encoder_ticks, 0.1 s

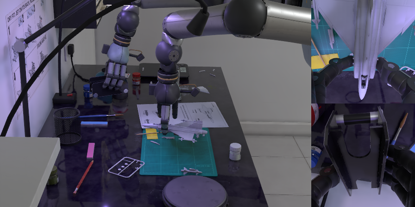R joints 88 15 -83 38 -75 -10 3, 776 -180 856, 30 5 -95, -32 95 -5, 48, tips 0 -35 145, 23 31 147, 0 31 147, -23 31 147. L joints 105 20 -115 88 -71 13 62, 577 112 829, 2 1 -100, 10 100 1, 25, tips 0 25 145, 23 -83 143, 0 -18 146, -23 -83 144. Torso joints 634. Base. Camera 609 1398 1476, 0 -91 -41, -100 -1 1
3055,2214,1105,2486,1190,1931,2077,48,0,-35,145,23,31,147,0,31,147,-23,31,147,3238,2273,743,3046,1240,2197,2750,25,0,25,145,23,-83,143,0,-18,146,-23,-83,144,634,0,0,2048

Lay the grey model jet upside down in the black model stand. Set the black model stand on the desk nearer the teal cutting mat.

3069,2230,1083,2535,1145,1970,1945,34,0,-23,142,23,24,146,0,24,146,-23,24,146,3265,2272,740,3050,1233,2221,2752,10,0,12,141,23,-89,140,0,1,139,-23,-89,140,632,0,0,2048
